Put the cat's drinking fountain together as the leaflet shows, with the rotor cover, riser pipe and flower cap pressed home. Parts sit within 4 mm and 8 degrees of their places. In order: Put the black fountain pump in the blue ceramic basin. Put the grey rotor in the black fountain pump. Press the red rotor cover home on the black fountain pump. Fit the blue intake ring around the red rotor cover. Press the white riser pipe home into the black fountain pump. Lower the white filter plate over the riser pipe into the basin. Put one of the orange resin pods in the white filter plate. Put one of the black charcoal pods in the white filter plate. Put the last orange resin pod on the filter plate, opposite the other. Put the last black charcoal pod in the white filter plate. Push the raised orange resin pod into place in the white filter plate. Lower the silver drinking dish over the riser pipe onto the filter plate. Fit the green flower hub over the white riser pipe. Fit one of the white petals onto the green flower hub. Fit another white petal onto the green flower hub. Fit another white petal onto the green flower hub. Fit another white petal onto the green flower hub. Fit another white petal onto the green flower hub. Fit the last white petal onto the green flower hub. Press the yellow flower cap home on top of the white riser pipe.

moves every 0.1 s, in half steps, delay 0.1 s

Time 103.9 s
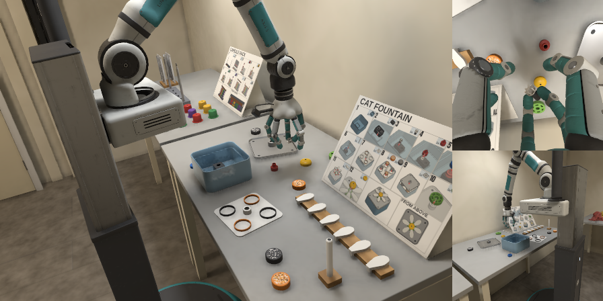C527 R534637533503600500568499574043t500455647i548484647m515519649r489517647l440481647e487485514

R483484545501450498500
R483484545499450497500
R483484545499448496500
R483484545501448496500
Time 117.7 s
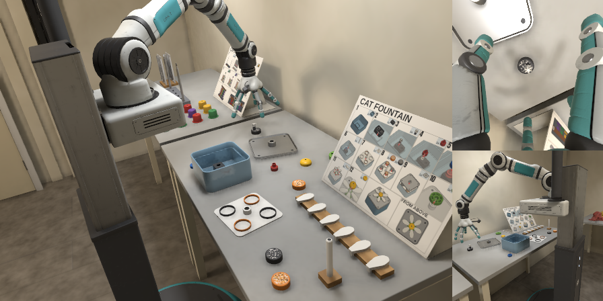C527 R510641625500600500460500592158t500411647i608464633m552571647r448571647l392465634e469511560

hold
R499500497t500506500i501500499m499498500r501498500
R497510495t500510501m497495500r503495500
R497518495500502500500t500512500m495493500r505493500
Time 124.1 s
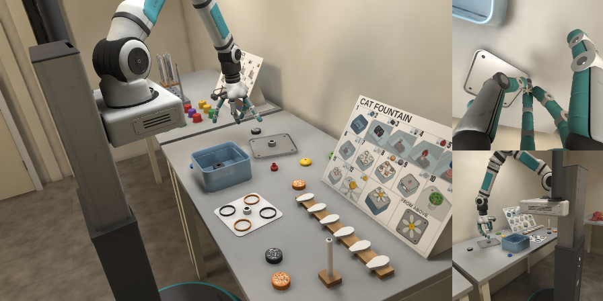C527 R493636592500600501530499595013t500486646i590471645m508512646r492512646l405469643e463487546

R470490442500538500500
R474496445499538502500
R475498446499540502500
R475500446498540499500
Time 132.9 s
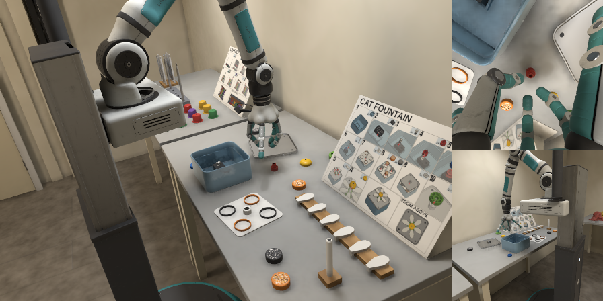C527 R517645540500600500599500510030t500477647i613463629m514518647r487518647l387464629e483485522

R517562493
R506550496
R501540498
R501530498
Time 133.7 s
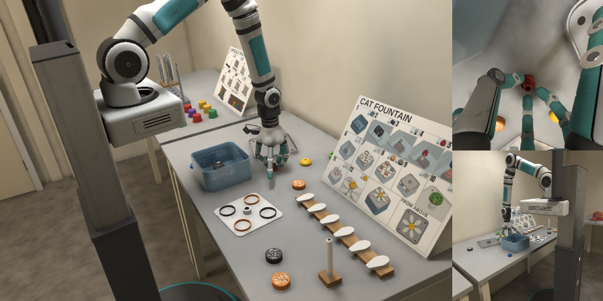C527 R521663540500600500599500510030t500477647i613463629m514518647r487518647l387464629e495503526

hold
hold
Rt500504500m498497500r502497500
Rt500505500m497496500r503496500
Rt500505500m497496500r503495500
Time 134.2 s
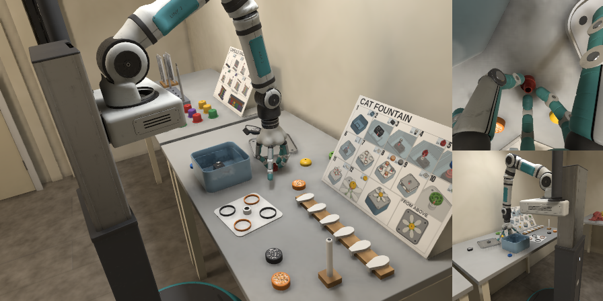C527 R521663540500600500599500510024t500480647i613463629m512516647r488517647l387464629e495503526

Rt500505500m496496500r503495500
Rt500505500m496496500r503495500
Rt500505500m496496500r504495500
Rt500505500m497495500r504495500
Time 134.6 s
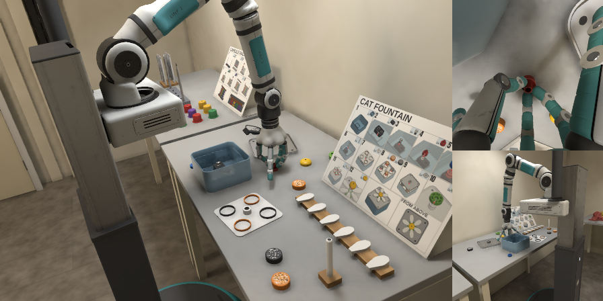C527 R521663540500600500599500510014t500486647i613463629m509513647r491512647l387464629e495503526

Rt500503498m498497498r502497498
Rt500508495i497501503m495494495r505494495l504501504
R498500499t500512492i494502505m493491492r507491492l506502505
Ri494502505l506502505
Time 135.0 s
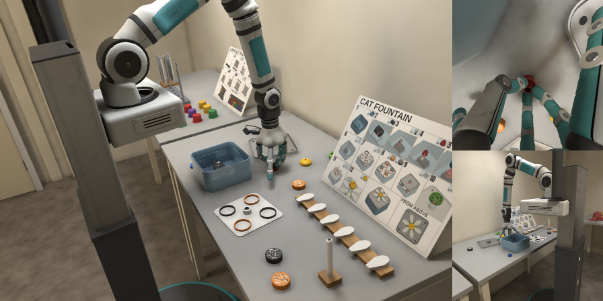C527 R521663540500600500599500510011t500487647i612464630m508512647r492511647l389464631e495503526

Rt500512493i494502505m493490493l506502505
Ri494502505r507490493l506502505
Ri494502505l506502505
Ri494502504m492490493l506502504
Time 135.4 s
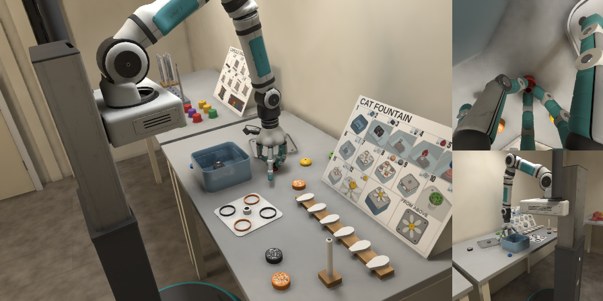C527 R521663540500600500599500510011t500488646i603467638m509512647r493511647l397467638e495503526

Ri495502503l504501503
hold
Ri495502503l503501502
Ri494502503l500500499
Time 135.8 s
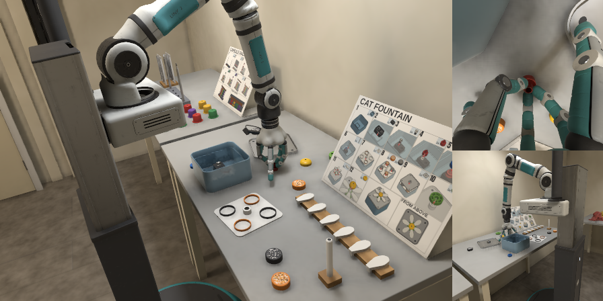C527 R521663540500600500599500510011t500488646i597469641m509512647r493511647l401468641e495503526

hold
Ri496501502l501500500
R501494498i496501502l506502503
R501490498
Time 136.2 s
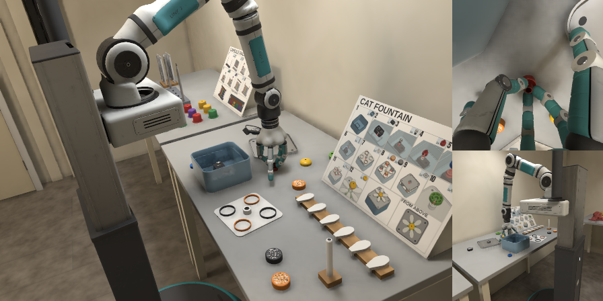C527 R521663540500600500599500510011t500488646i591470644m509512647r493511647l404469641e495502526

R499478497l506502503
R499462497l505501502
R501438498
R499416497
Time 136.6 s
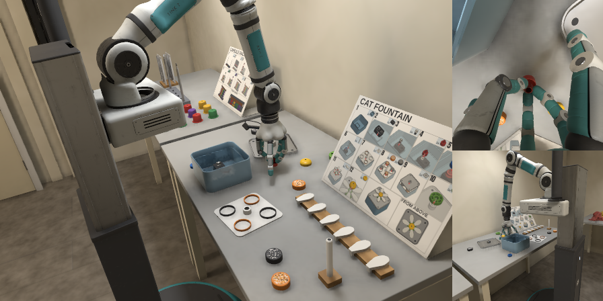C527 R521657540500600500599500510011t500488646i589471645m509512647r493511647l410471644e493499525

R484412499
R453426502
R427448506
R411468509
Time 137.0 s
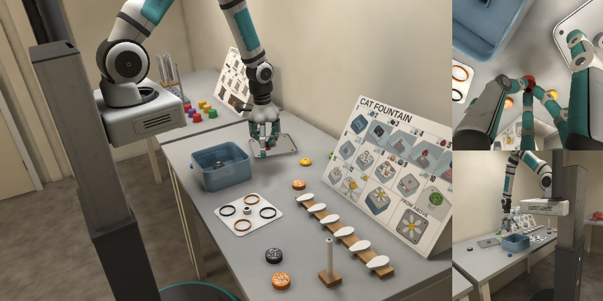C527 R515640540501600501599499510011t500488646i589471645m509512647r493511647l411471645e482484521

R404484511
R400492512
R400496512
R400498512
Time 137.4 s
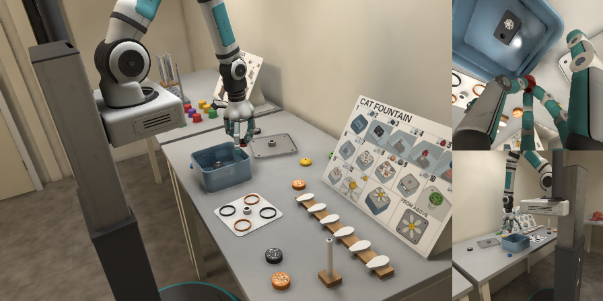C527 R493637543501600500599499510011t500488646i589471645m509512647r493511647l411471645e471477524

R406502512
R417508511
R437518507
R463530503
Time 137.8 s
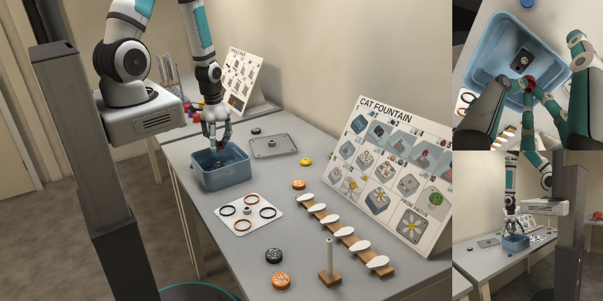C527 R473639546501600500599499510011t500488646i589471645m509512647r493511647l411471645e462476533

R485534501
R496530499
R501520498
R501508498
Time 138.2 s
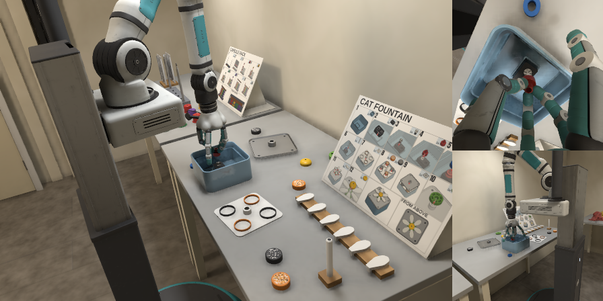C527 R471646547500600500600500510011t500488646i589471645m509512647r493511647l411471645e465482539

hold
hold
R499504497
R499510497
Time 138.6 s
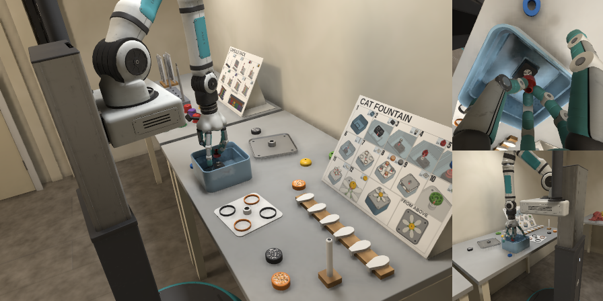C527 R471646547500600500599500510011t500488646i589471645m509512647r493511647l411471645e465482539

R499516497
R501518496
R501516496
R499512496
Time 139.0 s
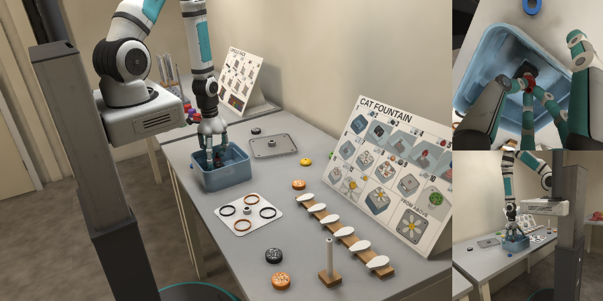C527 R471650547500600500599500510011t500488646i589471645m509512647r493511647l411471645e467485541

R499508497
R499506497
R499504497
hold
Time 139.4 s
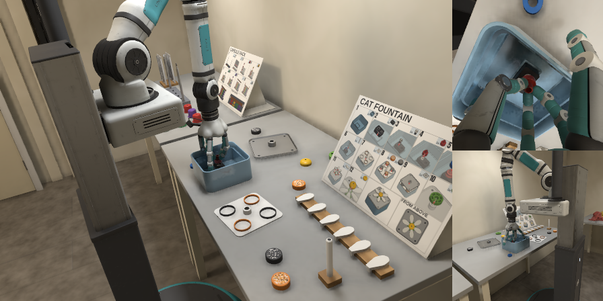C527 R471652546500600500599500510011t500488646i589471645m509512647r493511647l411471645e468487543

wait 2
R499500497
R499502497
R499502497
R499504497
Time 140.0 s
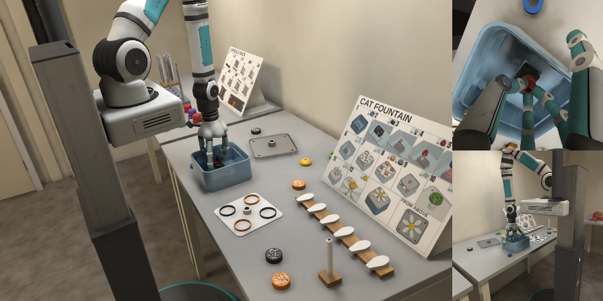C527 R471652546500600500599500510011t500488646i589471645m509512647r493511647l411471645e469488543

R499504497
R499504497
hold
R501502498
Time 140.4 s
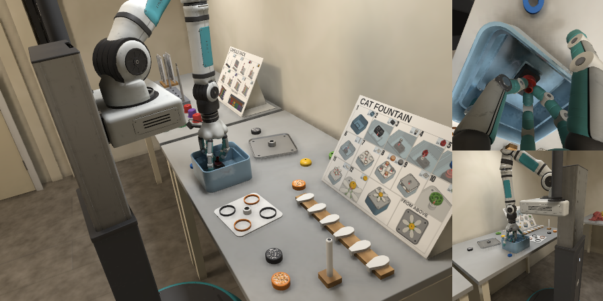C527 R471654546500600500599500510011t500488646i589471645m509512647r493511647l411471645e469489544

R501502498
R499504497
R499504497
hold
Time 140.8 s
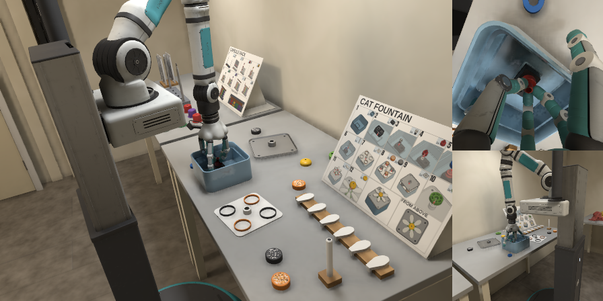C527 R471655546500600500599500510011t500488646i589471645m509512647r493511647l411471645e470490544

R501502498
hold
R499504497
hold
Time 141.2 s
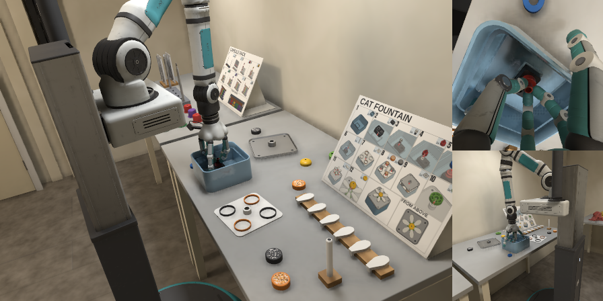C527 R471655546500600500600500510011t500487646i589471645m509512647r493511647l411471645e470490545

hold
R498506499
R498508499
R498510499
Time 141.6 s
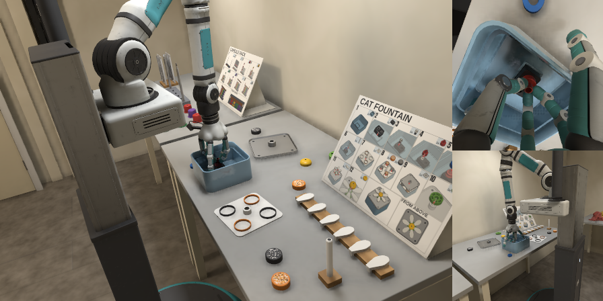C527 R471655546501600500600499510011t500488646i589471645m509512647r492511647l411471645e470490545

R498512499
R500514500
hold
R499516497
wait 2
R498510499
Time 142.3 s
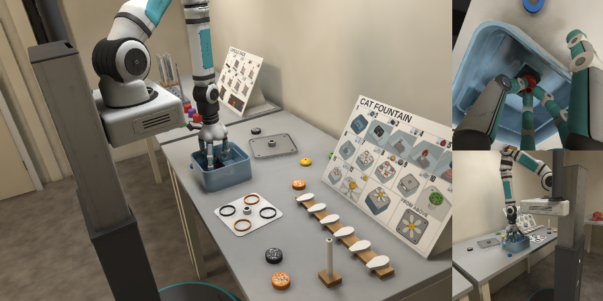C527 R471655546501600501600499510011t500488646i589471645m509512647r492511647l411471645e470491545

R498506499
R499502497
R499500497
R499496497
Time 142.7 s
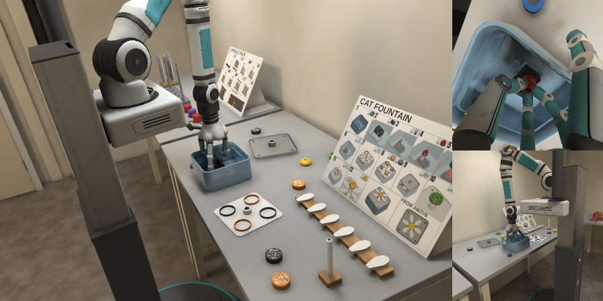C527 R471655546501600500600499510011t500487646i589471645m509512647r492511647l411471645e470490545

hold
R501494498
hold
hold
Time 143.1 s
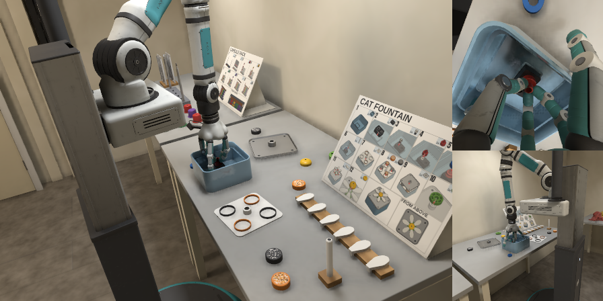C527 R471654546500600500599500510011t500488646i589471645m509512647r493511647l411471645e470490544

R499498497
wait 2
R499500497
R499502497
R499504497
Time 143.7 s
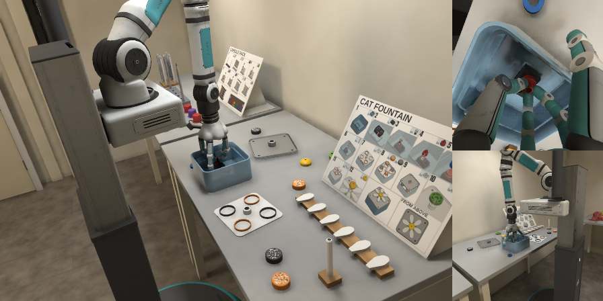C527 R471654546500600500599500510011t500488646i589471645m509512647r493511647l411471645e470490544

R499504497
hold
hold
Rt500495500m502503500r498503500
hold
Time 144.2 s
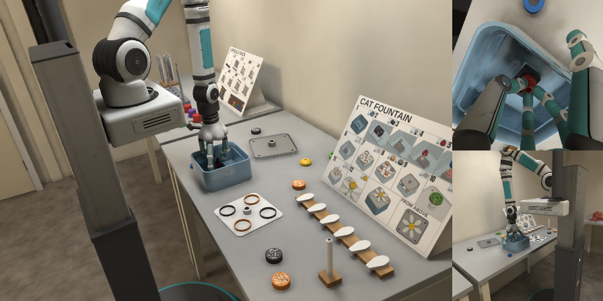C527 R471655546500600500599500510011t500487646i589471645m509512647r493511647l411471645e470490545

Rt500495500
Rt500495500m502503500r498503500
Rt500495500m502503500r498503500
Rt500495500m502503500r498503500
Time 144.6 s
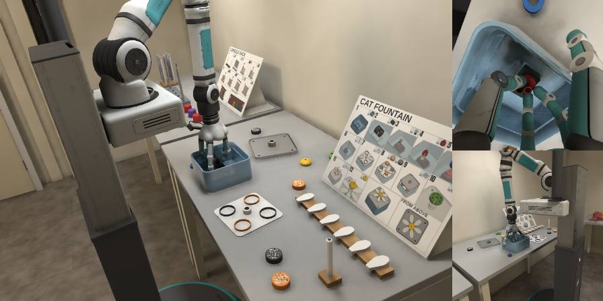C527 R471655546500600500599500510019t500482646i589471645m511514647r491514646l411471645e470491545

Rt500493501m502503500r498503500
Rt500495501m502503500r498502500
Rm502503500r497502500
Rm502504500r497503500
